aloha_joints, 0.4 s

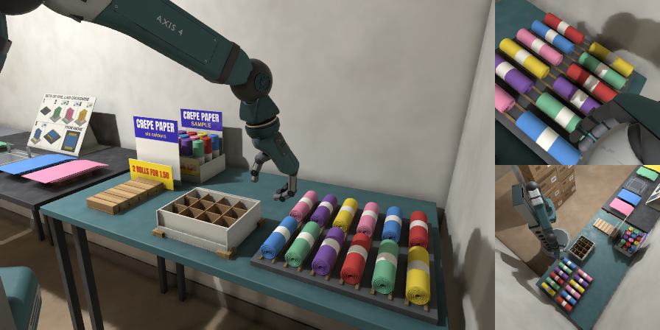R joints 85 21 97 44 60, 147 -546 171, 52 10 -85, -64 -62 -46, 45, tips 15 17 125, 21 77 126, 4 77 126. Torso joints 558. Base. Camera -407 -233 432, 85 -41 -32, -43 -90 0
[1.479, 0.365, 1.701, 0.774, 1.051, 0.47, 0.015, 0.017, 0.125, 0.021, 0.077, 0.126, 0.004, 0.077, 0.126, 0.558, 0.000, 0.000, 0.000]

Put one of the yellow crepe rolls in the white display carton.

[1.622, 0.452, 1.642, 0.617, 0.983, 0.47, 0.015, 0.017, 0.125, 0.021, 0.076, 0.126, 0.004, 0.077, 0.126, 0.558, 0.000, 0.000, 0.000]
